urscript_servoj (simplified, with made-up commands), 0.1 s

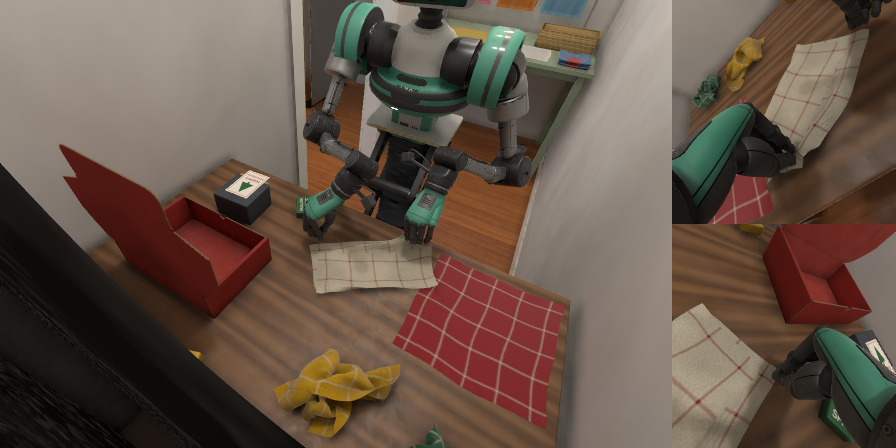R joints 44 3 -50 86 -7 -107 82, 533 -29 47, 1 0 -100, 74 -67 1, 0, tips 11 49 122, 21 47 124, 3 55 127, -12 53 122, -28 55 109. L joints 1 26 -13 134 11 -85 23, 412 178 54, 1 1 -100, -100 8 -1, 0, tips 15 -38 126, 21 -51 126, 2 -49 125, -13 -47 122, -28 -49 109. Torso joints 260. Base. Camera 1049 300 694, -62 -34 -70, -51 86 4
right: servoj([0.7764, 0.0560, -0.8662, 1.5031, -0.1297, -1.8676, 1.4384])
right: rq_move(255)
right: set_thumb([0.011, 0.049, 0.122])
right: set_index([0.021, 0.047, 0.124])
right: set_middle([0.003, 0.055, 0.127])
right: set_ring([-0.012, 0.053, 0.122])
right: set_little([-0.028, 0.055, 0.109])
left: servoj([0.0135, 0.4605, -0.2333, 2.3424, 0.1971, -1.4837, 0.4051])
left: rq_move(255)
left: set_thumb([0.015, -0.038, 0.126])
left: set_index([0.021, -0.051, 0.126])
left: set_middle([0.002, -0.049, 0.125])
left: set_ring([-0.013, -0.047, 0.122])
left: set_little([-0.028, -0.049, 0.109])
set_torso([0.260])
set_base([0.000, 0.000, 0.0000])

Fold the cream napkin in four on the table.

right: servoj([0.7742, 0.0472, -0.8712, 1.4827, -0.1383, -1.8619, 1.4510])
right: rq_move(184)
right: set_thumb([0.015, 0.025, 0.125])
right: set_index([0.022, 0.069, 0.126])
right: set_middle([0.003, 0.071, 0.127])
right: set_ring([-0.013, 0.070, 0.122])
right: set_little([-0.028, 0.072, 0.110])
left: servoj([0.0263, 0.4523, -0.2481, 2.3299, 0.1870, -1.4834, 0.4081])
left: set_thumb([0.019, -0.077, 0.106])
left: set_index([0.019, -0.030, 0.116])
left: set_middle([0.004, -0.039, 0.120])
left: set_little([-0.028, -0.050, 0.109])
set_base([0.000, 0.000, 0.0001])
